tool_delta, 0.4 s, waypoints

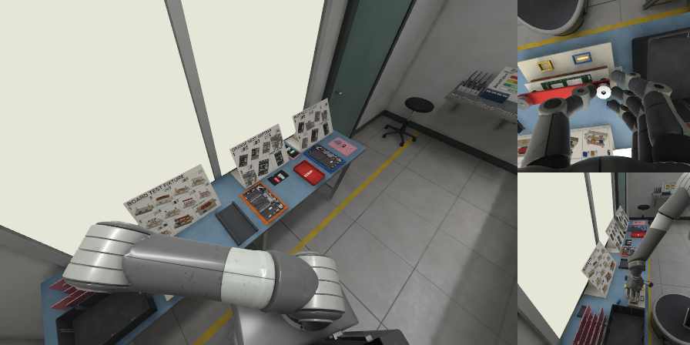R -440 950 194, 0 100 0, -90 0 -44, 24, tips 0 -25 176, 30 20 178, 0 23 178, -30 21 178. Base. Camera 1063, 0 76 65, 100 0 0

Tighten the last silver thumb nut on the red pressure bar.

R500501500500500500483t500512495i500496498m500494497r500496498 B500500500
